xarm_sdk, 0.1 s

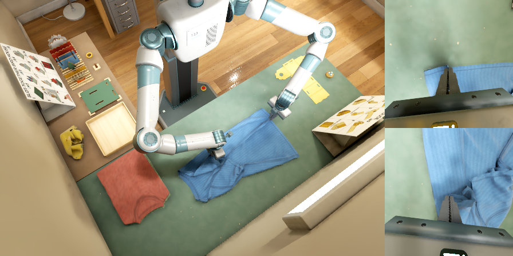R 545 -195 43, 0 0 -100, 99 -14 0, 2. L 555 227 34, 0 0 -100, 100 5 0, 3. Base. Camera 796 -509 1452, -29 20 -94, 55 84 1
right.set_servo_cartesian([545.4, -194.8, 43.3, -179.9, 0.3, 82.0])
right.set_gripper_position(15)
left.set_servo_cartesian([554.5, 227.0, 33.7, -180.0, -0.1, 92.7])
left.set_gripper_position(19)
base.move(0.0, 0.0, 0.0)

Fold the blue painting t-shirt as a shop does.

right.set_servo_cartesian([544.3, -196.3, 47.9, -179.9, 0.3, 82.0])
right.set_gripper_position(4)
left.set_servo_cartesian([554.6, 227.0, 33.6, -180.0, -0.1, 92.7])
left.set_gripper_position(18)
base.move(-0.2, -0.1, 0.0)
